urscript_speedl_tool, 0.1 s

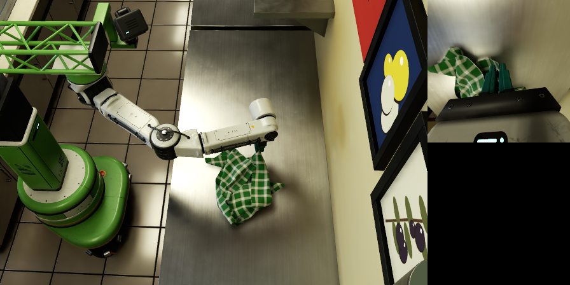R 110 1364 852, 0 100 0, 100 0 10, 9. Camera 2339, -4 84 54, 100 5 0

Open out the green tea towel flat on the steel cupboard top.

speedl(in_tool([0.085, -0.015, -0.203, -0.02, -0.03, -0.95]), a=5)
rq_move(255)
